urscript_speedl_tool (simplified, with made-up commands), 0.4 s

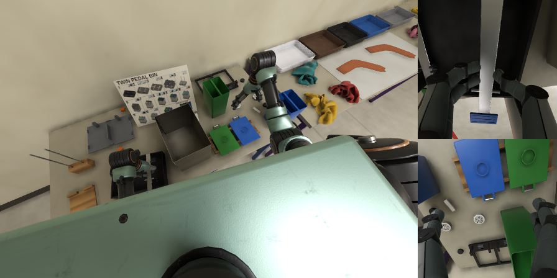R 202 589 480, 0 100 0, -96 0 -27, 126, tips 0 -75 146, 12 74 147, -12 74 147. L -315 734 145, 0 100 -1, 97 0 22, 16, tips 0 16 145, 12 -17 146, -12 -17 146. Base. Camera 831, 0 91 42, 100 0 0

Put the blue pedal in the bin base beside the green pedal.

right: speedl(in_tool([0.000, 0.000, 0.000, 0.00, 0.00, 0.00]), a=5)
right: rq_move(0)
right: set_thumb([0.000, 0.000, 0.000])
right: set_index([0.000, 0.000, 0.000])
right: set_middle([0.000, 0.000, 0.000])
left: speedl(in_tool([0.001, 0.002, 0.026, 0.01, -0.05, 0.00]), a=5)
left: rq_move(252)
left: set_thumb([0.000, 0.000, 0.000])
left: set_index([0.000, 0.000, 0.000])
left: set_middle([0.000, 0.000, 0.000])
set_base([0.000, 0.000, 0.000])
